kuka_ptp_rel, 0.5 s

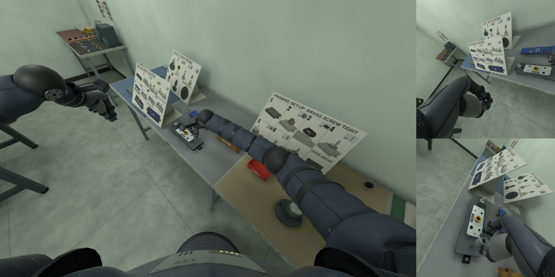R joints 57 3 -66 62 36 -57 27, 643 72 101, 0 1 -100, 88 48 0, 13, tips 15 32 125, 24 60 125, 7 60 126, -10 43 56, -22 42 51. L joints 98 77 -89 117 67 -73 53, 519 360 330, 0 -1 -100, -99 -17 0, 0, tips 15 -45 123, 24 -50 125, 6 -51 125, -10 -43 56, -22 -42 51. Torso joints 821. Base. Head 0 50. Camera 128 0 678, 64 0 -77, 0 -100 0

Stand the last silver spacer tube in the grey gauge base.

R: PTP_REL {A1 -1.48, A2 -0.91, A3 -0.38, A4 -3.12, A5 -0.84, A6 3.06, A7 -0.79}
R: GRIP(0.3)
